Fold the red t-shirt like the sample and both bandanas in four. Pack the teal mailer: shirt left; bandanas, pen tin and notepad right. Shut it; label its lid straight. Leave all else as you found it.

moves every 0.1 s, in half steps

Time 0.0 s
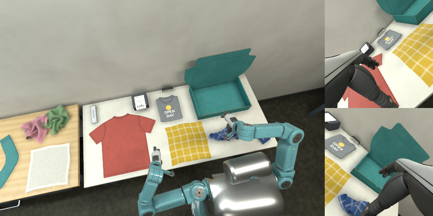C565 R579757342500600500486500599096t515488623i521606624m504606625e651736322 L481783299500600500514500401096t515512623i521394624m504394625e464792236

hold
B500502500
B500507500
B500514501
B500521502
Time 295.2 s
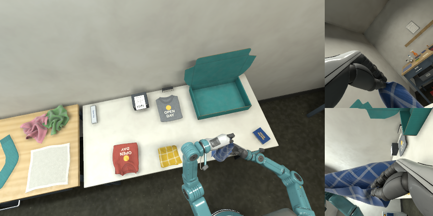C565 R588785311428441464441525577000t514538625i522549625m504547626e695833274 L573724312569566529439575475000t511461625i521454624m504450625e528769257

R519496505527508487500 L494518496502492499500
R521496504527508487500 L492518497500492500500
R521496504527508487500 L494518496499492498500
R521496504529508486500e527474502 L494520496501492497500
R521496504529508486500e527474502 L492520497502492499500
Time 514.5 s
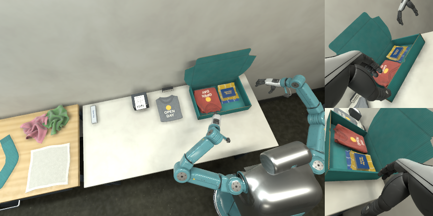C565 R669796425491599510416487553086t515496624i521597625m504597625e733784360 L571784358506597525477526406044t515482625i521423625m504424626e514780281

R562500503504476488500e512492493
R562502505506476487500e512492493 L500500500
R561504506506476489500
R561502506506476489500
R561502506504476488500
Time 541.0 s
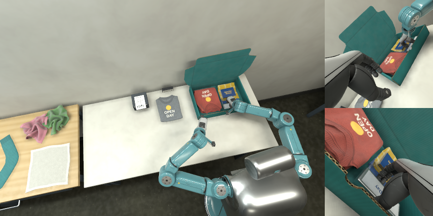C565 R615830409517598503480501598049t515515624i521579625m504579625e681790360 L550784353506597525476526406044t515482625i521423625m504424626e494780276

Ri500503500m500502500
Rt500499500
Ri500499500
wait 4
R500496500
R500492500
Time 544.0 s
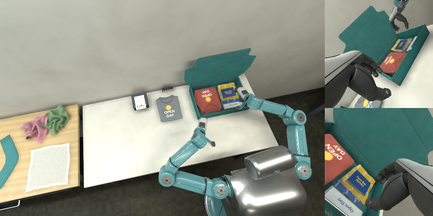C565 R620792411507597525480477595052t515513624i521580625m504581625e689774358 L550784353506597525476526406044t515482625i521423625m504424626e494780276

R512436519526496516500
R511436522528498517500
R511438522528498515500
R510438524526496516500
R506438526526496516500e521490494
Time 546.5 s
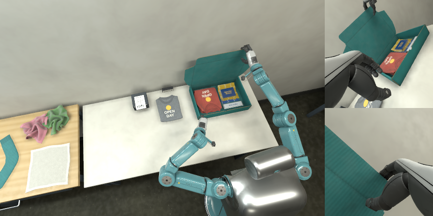C565 R619742460483559579489419557052t515513624i521580625m504580625e668765354 L550784353506597525476526406044t515482625i521423625m504424626e494780276

hold
hold
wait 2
R499498498499500498500t500506500m500494500
R501496493497500499500t500512500m500489500
R502494484496500500500t500512500m500488500
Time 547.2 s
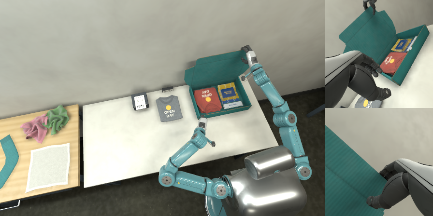C565 R619742458484560579488420559042t515520625i521580625m504573625e669765354 L550784353506597525476526406044t515482625i521423625m504424626e494780276

R505494476493500499500t500511500m500488500
R508494471493500499500t500510500
R508494467491500499500t500500499i500498500m500500499e536488503
R508496462488500498500t501507497i500492499m500500498
R507496458488500496500t502516494i500485498m500497498
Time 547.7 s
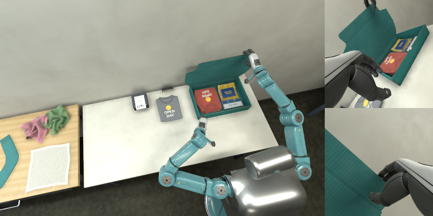C565 R621741450485566573487425565026t516531623i521576625m504567624e678763354 L550784353506597525476526406044t515482625i521423625m504424626e494780276

R507496458488500498500t503525490i499481496m501492497
R508498460488500498500t502519493
R508500462490500497500t501514495i500488497m501490498
R507502465490500497500m500491498
R503502471490498497500t500508497i500491498m500491498
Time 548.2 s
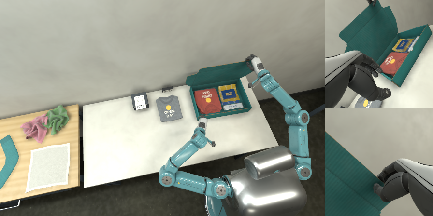C565 R623741439486573567486431571000t518549618i521561623m505560624e684762354 L550784353506597525476526406044t515482625i521423625m504424626e494780276

R504504479493500499500t501510496i499490497m500490497
R502506484493500499500t501511496i499490497m500490497
R503504490t501510496i500491497
R502504495t500508497i500492498m500491497
Rt500504498i500494498m500492497
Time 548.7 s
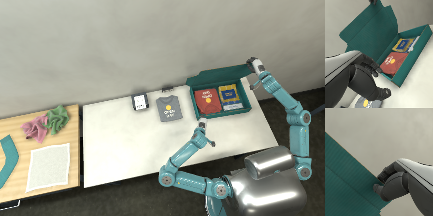C565 R624742436487575565485434574000t517549619i521561624m504560625e686761354 L550784353506597525476526406044t515482625i521423625m504424626e494780276

R501504502t499501500i500497499m500493498
Rt499499501i500499500m500494498
hold
R501504502t500504499i500496499
R502506499t500505498m501493497
R503506497498500501500t500506497i500495498m501492497
R502506495t500506498
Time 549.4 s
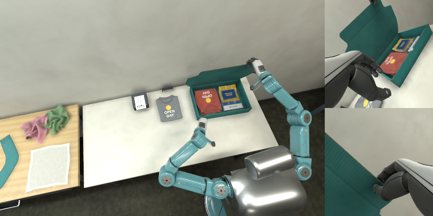C565 R624742435486576564485434574000t517548620i521561624m504559625e687761354 L550784353506597525476526406044t515482625i521423625m504424626e494780277

R502506495497502499500
R503504497
R503504497i500495499
R503506497498500501500m500491497
hold
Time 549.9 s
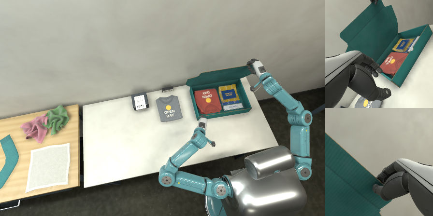C565 R624742433487576563485435575000t517548620i521561624m504559626e688761354 L550784353506597525476526406044t515482625i521423625m504424626e494780277

hold
Rt500507497i500494498m501491496
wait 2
R501506502503502501500
R502506499507502501500
R501508497514502503500e523508504
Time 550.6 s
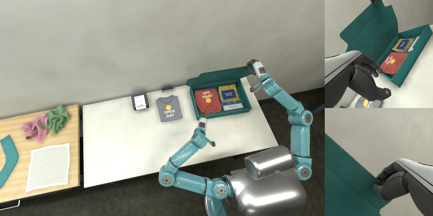C565 R624742433487574566486432572000t517548620i521561624m504559626e689762354 L550784353506597525476526406044t515482625i521423625m504424626e494780277

R501510497519504503500
R502510495521504504500
R501512493521504504500
R503512492523504504500
R503514492523504504500
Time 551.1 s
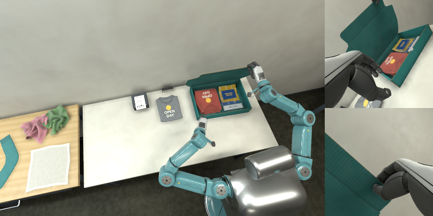C565 R625743431487558580490419557000t517548620i521561624m504559626e696767355 L550784353506597525476526406044t515482625i521423625m504424626e494780276

R503514490521502504500
R503516490521500504500
R503516490523500504500
R503518490523502504500
R503518492523502504500
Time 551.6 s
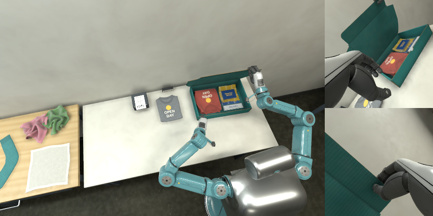C565 R625745427485540591494408539000t517548620i521562624m504560626e701774356 L550784353506597525476526406044t515482625i521423625m504424626e494780276

R503520492523500504500t501507497m500489495e516526502
R503520492523500504500
R502520495520500503500
R502518499516500502500
R501516502512500502500
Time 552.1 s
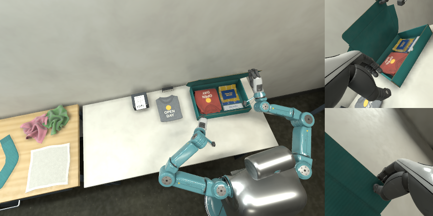C565 R626747425484523596496403523000t517549620i521564625m504560627e704780357 L550784353506597525476526406044t515482625i521423625m504424626e494780276

R501514504507500501500
hold
hold
hold
R500512506504500500500
R501514504507500501500
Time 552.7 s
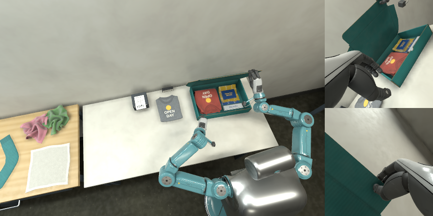C565 R626748424484520597497402520000t517549620i521564625m504561627e704781357 L550784353506597525476526406044t515482625i521423625m504424626e494780276

R501518504512502502500
R503522501515502500500
R503524501516500502500
R501526504516500502500t501505498i499489497m501487494
R500528506518500501500e501522502
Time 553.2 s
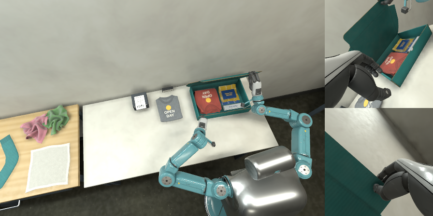C565 R626750422484507598499400507000t517549619i521565625m504561627e704786358 L550784353506597525476526406044t515482625i521423625m504424626e494780276

R500526504519500503500
R500518500520500503500
R499518498519500503500
R500520500516500502500
R499522503513500501500
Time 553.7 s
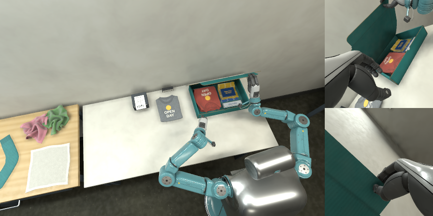C565 R626754422484492598502400493000t517548620i521565625m504561627e704792358 L550784353506597525476526406044t515482625i521423625m504424626e494780276

R498520505512500502500
R499514503509500501500
R498508501506500500500
hold
hold
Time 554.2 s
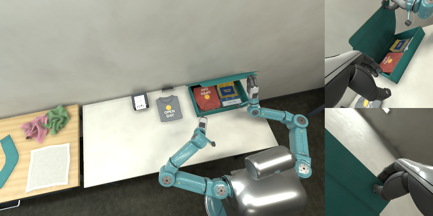C565 R626756422484487598502401487000t517548620i521564625m504561627e704794358 L550784353506597525476526406044t515482625i521423625m504424626e494780276

L506502509499498498500t500496500i500503500m500504500
L514504518500496496500t500494500i500505500m500505500
L523508530500494496500i500505500
L528510536500492494500i500502499m500502499
L533512539500490494500t501491498i500506499m500504499
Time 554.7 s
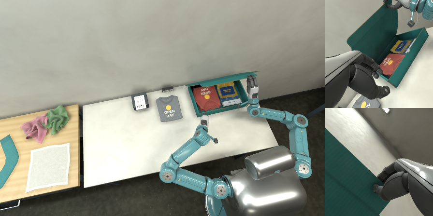C565 R626756422484487598502401487000t517548620i521564625m504561627e704794358 L555785358509596525481527405033t515477625i521428625m504429625e495779282

L534514540499490492500t500500499i500502500m500501500
L534514540501490491500t500501500
L534514540501490491500
L533516539501490493500i500499500
L533520539501490493500
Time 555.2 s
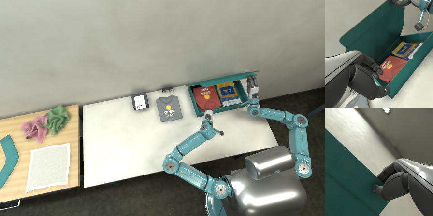C565 R626756422484487598502401487000t517548620i521564625m504561627e704794358 L564789369513596526492527404031t515476624i521430625m504430625e500779294

Rt502507497i499491497m500486493 L532518537501490491500
L532520537499490492500e521498535
L535520538500492494500
L535520538501492493500
L537522539501490493500
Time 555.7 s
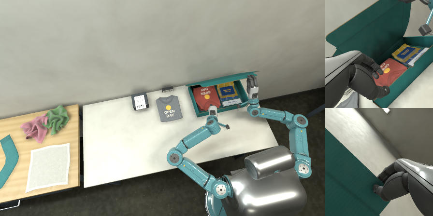C565 R626756422484487598502401487000t517548620i520564625m503561627e704794358 L573794379518595527502527404032t515477624i521430625m504430625e506779304

L538524541501490493500
L540526540501492493500
L537528539501492491500
L537528537501490493500
L533530534501490493500
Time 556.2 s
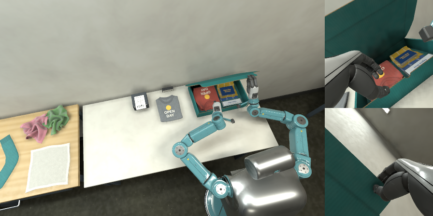C565 R626756422484487598502401487000t517548620i520564625m503560627e704794358 L583800389522593529513527405032t515477624i521430625m504430625e515782315

L529532529503490492500e524512523
L522536523501492493500
L517538515500494496500
L511544511501496497500
L507548508
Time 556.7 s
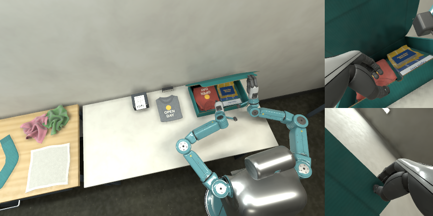C565 R626756422484487598502401487000t517548620i520564625m503560627e704794358 L589810394524592532520527406032t515477624i521430625m504430625e520787319

L506548504
L503540503
L501532502
L501518502
hold
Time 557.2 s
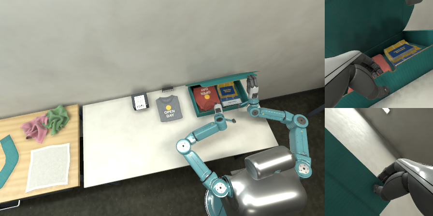C565 R626756422484487598502401487000t517548620i520564625m503560627e704794358 L590819395524591532520528406032t515477624i521430625m504430625e520793320

hold
L498500501
hold
hold
L498502501
hold
L498502501
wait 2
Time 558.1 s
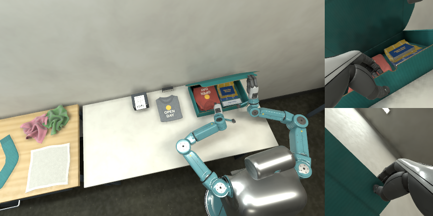C565 R626756422484487598502401487000t517548620i520564625m503560627e704794358 L590819395524591532520528406032t515477624i521430625m504430625e520793320

hold
Lt500495500i500504500m500505500
hold
Lt500495500i500504500m500505500
Lt500496500i500504500m500506500
Lt500496500i500504500m500505500
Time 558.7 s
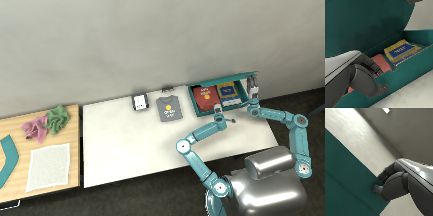C565 R626756422484487598502401487000t517548620i520564625m503560627e704794358 L590819395524592532520528406020t515471624i521435625m504437626e520793320

Lt500496500i500504500m500506500
Lt500496500i500504500m500506500
Lt500496500i500504500m500506500
Lt500496500i500505500m500506500
Lt500496500i500505500m500506500
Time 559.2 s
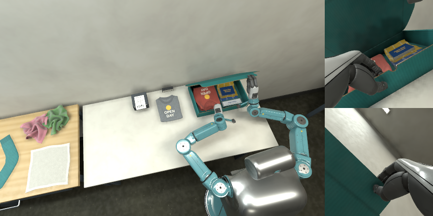C565 R626756422484487598502401487000t517548620i520564625m503560627e704794358 L590819395524592532520528406007t515465624i521441625m504446626e520793320

Lt500496500i500505500
Lt500496500i500505500
Rt502506498 Lt500495500i500505500m500501499
Lt500499500i500503500m500502499
Lt501490496i499506497m501506497
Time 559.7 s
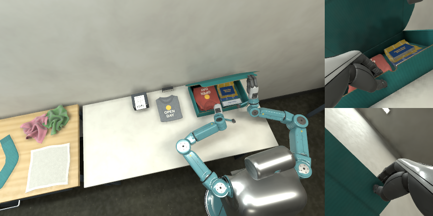C565 R626756422484487598502401487000t517547620i520564625m503560627e704794358 L590819395524591532520528406000t516462625i521446626m504447626e520793320

Lt502481492i499511494m501509496
Lt503475488i499515492m501511494
Lt502476489
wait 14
L502498499
hold
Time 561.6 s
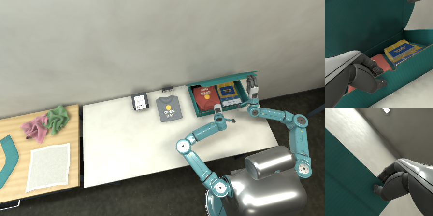C565 R626756422484487598502401487000t517547620i520564625m503560627e704794358 L590820395524592532520528406000t516460624i523447625m504449626e520793320

hold
hold
R499498503 L499498498
R498496505 L500498496
R499490509503498501500 L500498496
R499488509503496501500 L501498493e497492499
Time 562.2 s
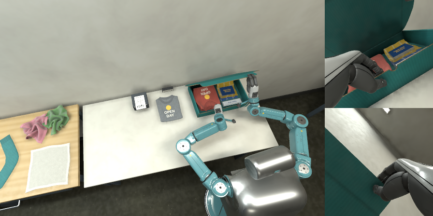C565 R626755424482487598502401488000t517547620i520564625m503560627e704793358 L590820395524592532520528406000t516460624i523447625m504449626e520793320

R500486511502494499500 L501498491
R498484512 L501498491t503477490i496515493
R498484512503498501500 L501498491
R498484512e494488500 L501500493
R499486513 L499500492
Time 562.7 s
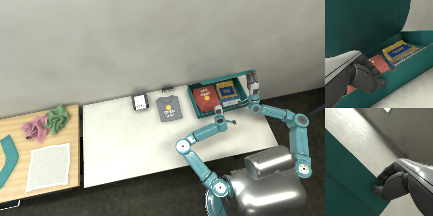C565 R625752427479488597502401489001t517546620i520565625m503560627e703791358 L590819393524591532520528406000t516460624i517447624m504449625e519792319

R499486513 L501502491i503514494
R500488515 L501502491
R500486517 L501502491
R499486518505500502500 L500502489t502477490m500511495
R499488518 L502502488
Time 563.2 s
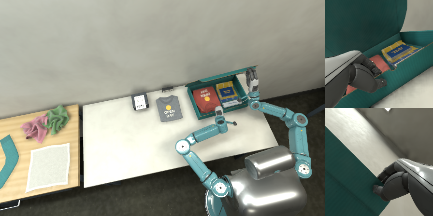C565 R624749431479488597502401488001t517547620i520565625m503560627e701789359 L591819390524591533520528406000t517459624i520447625m503449626e519792319

R500492515507500501500 L500504489
R502496510510502503500 L499504492
R503502507510502503500
R503508503510502503500 Lt500478490m504511494
hold
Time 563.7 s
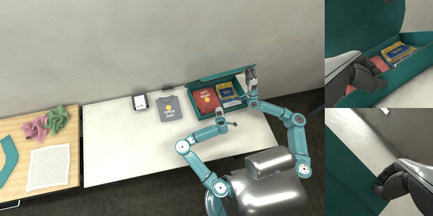C565 R623749432479484596503401484001t517547620i520565625m503560627e699790359 L591819389524591533520528406000t517459624i520447625m505449626e518792319

hold
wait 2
L499506498
L499508498
hold
L499510498
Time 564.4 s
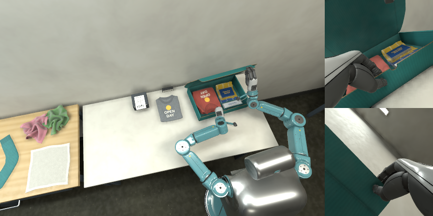C565 R623749432479484596503401484001t518547620i520565625m503560627e699791359 L591819389524591533520528406000t518459624i520447625m508449626e518792319

L499512498
L499512498
L499512498
Rt500507498 L499512498
L499512498
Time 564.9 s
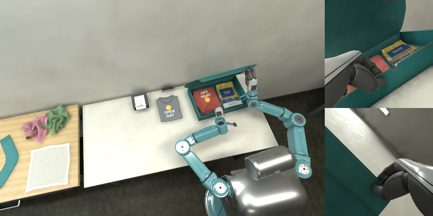C565 R623749432479484596502401484001t517547620i520565625m503560627e698791359 L591820389525591533520528406000t518459624i520447625m508449626e518793319

hold
Lt497478490m497512493
hold
hold
R507498506506500504500
R507498508509498505500 Lm502511494
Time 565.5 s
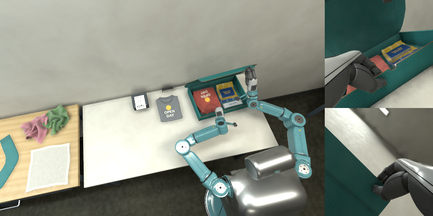C565 R623749432478483596503401483001t517547621i520565625m503560627e698791359 L591820389525591533520529406000t517459624i520447625m503449626e518793319

R506498510510496504500
R503496512513494506500
R502496514513494506500
R502498514513494506500i500491498
R502500514513496506500
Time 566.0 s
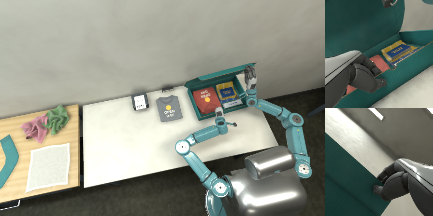C565 R622748435473475593507403476001t516547621i520565625m503560627e696792360 L591820389525591533520529406000t517459624i520446625m505449626e518793319

R500502517513498506500
R500502517512500504500i500489497
R500502517510502504500
R500502517508502503500
R500502517 Lt497479490m500512493
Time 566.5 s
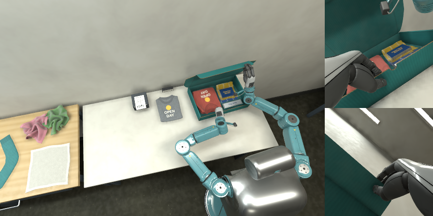C565 R621749439474469591509405470001t516547621i520566626m503560627e690793360 L591820389525591533520529406000t517459624i520446625m505448626e518793319

R500504517
R500506517503500501500
R500508517500500500500
R500512515497500499500
R501514513496500500500
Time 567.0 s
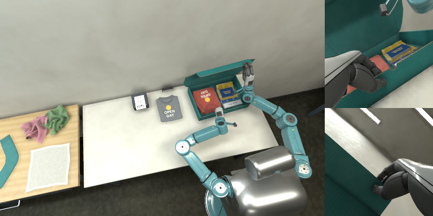C565 R620749441473469591509405470000t517547621i520565625m503560627e687793360 L591820389525591533520529406000t517459623i520446625m506448626e518793319

R501514513 Lm499513492
hold
hold
Li500516493m504509495
hold
